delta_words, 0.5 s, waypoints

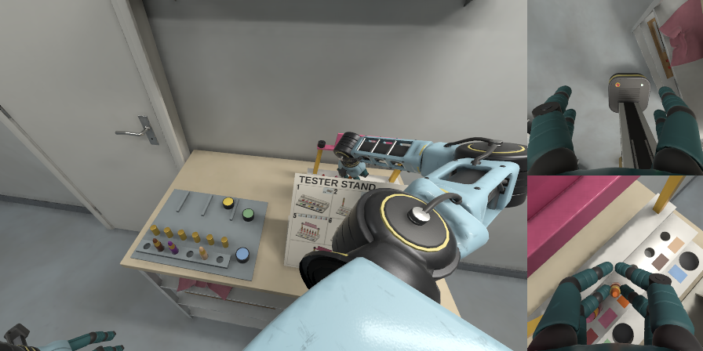R 341 560 567, 41 85 32, 59 2 -81, 1, tips 19 -10 130, 19 7 129, -19 14 131, -19 -13 131. L -351 547 13, 0 100 0, 64 0 77, 112, tips 19 66 131, 19 -66 131, -19 -66 131, -19 66 131. Base. Head -50 45. Camera 666, 0 70 71, 100 0 0

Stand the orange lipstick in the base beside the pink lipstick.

R down 13 close 1t500499500i500500500m500494498r500505498 L right 0 B500500500
